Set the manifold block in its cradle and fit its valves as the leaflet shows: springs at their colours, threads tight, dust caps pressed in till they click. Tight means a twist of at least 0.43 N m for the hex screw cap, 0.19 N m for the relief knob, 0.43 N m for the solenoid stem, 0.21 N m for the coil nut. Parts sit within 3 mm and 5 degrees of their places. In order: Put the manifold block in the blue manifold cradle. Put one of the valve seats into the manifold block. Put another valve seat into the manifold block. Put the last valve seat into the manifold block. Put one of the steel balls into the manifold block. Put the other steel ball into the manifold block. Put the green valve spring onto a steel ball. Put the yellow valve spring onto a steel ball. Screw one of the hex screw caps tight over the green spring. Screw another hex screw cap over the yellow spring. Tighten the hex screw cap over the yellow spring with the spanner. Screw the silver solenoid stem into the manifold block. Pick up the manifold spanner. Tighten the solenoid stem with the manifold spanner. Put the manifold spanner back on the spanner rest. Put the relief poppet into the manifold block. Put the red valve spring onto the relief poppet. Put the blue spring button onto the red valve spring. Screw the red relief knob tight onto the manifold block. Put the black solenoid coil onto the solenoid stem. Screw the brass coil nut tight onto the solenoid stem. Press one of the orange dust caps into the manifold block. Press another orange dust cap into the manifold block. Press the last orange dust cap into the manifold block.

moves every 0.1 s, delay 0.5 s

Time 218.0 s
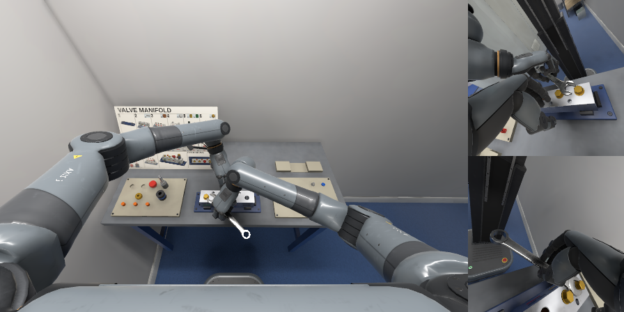C552 R492670314501600500427501432015t516531624i525562625m506563624r486543556e577607280 L485662345500600500453500588031t517477623i526429625m506429624r487460567e429573308 E500552

R502499500
R505499498
R507500496
R507499496
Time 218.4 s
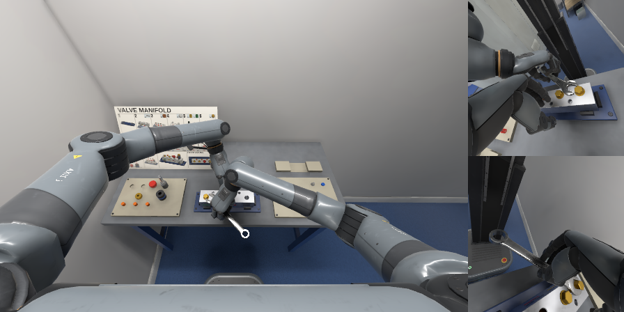C552 R491670314501600500427501432015t517531624i525562625m506563624r486543556e575607281 L485662345500600500453500588031t517477623i526429625m506429624r487460567e429573308 E500552

R505499497
hold
hold
hold
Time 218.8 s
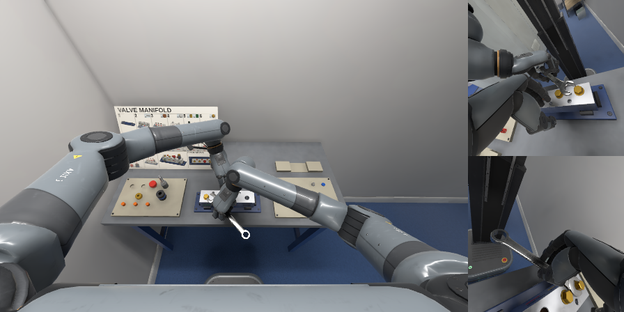C552 R492670314501600500427501432015t517531624i525562625m506563624r486543556e577607280 L485662345500600500453500588031t517477623i526429625m506429624r487460567e430573308 E500552

R503499498t504519494
R506499496
R506499497
hold
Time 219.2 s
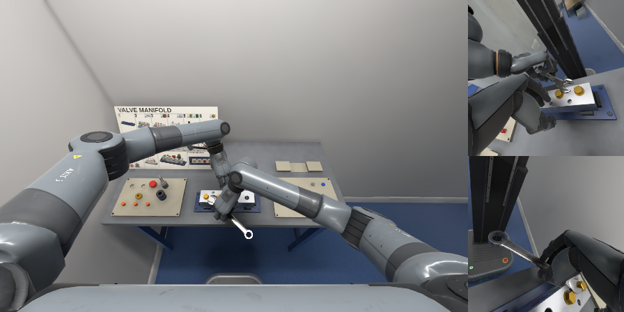C552 R494670313500600500427501432015t516531624i525562625m506563624r486543556e578607279 L485662345500600500453500588031t517477623i526429625m506429624r487460567e429573308 E500552

hold
hold
hold
R498499499500503500500
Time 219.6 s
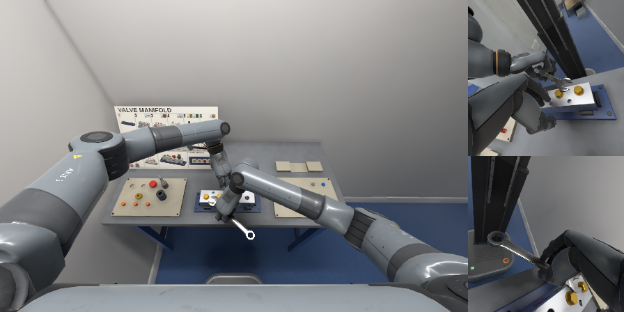C552 R495670312501600500427501432015t516531624i525562625m506563624r486543556e580607279 L485662345500600500453500588031t517477623i526429625m506429624r487460567e430573308 E500552

R496499498499506500500
R495499497499507499500
R494499497499506499500t506519494
R494499497499506499500
